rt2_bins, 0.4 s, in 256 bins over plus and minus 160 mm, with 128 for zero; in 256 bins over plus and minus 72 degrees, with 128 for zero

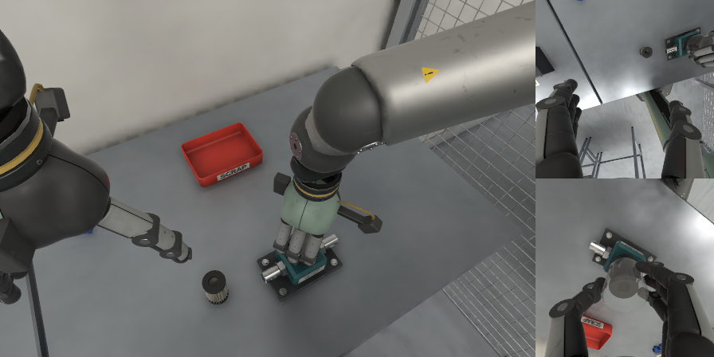R 440 160 117, 0 -1 -100, -84 54 0, 52, tips 0 -35 144, 23 24 146, 0 35 146, -23 26 147. L 337 398 322, 0 0 -100, 0 -100 0, 126, tips 0 76 145, 23 -74 147, 0 -74 147, -23 -74 147. Base. Camera 188 258 625, 59 -8 -80, -12 -99 1

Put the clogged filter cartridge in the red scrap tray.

0 128 127 139 128 128 128 180 128 128 128 128 128 128 128 128 128 128 128 128 128 128 128 128 128 128 0 128 128 128 128 128 128 128 128 128 128 128 128 128 128 128
